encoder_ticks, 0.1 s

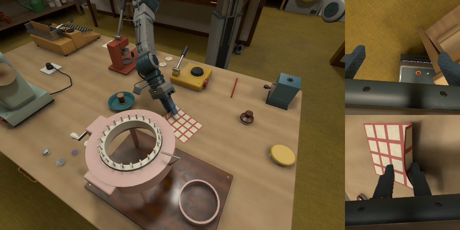R joints -6 48 79 80 -49 37, 513 -552 38, 53 30 -79, -69 -39 -61, 25. L joints 44 0 63 0 -107 0, 724 239 173, 0 0 -100, 0 -100 0, 110. Torso joints 837. Camera 961 -674 551, -63 17 -76, 28 96 -1
1976,2598,2941,2960,1490,2469,25,2553,2048,2759,2047,833,2048,110,837

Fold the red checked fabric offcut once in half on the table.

1972,2598,2939,2947,1488,2473,12,2553,2048,2759,2047,833,2048,110,837
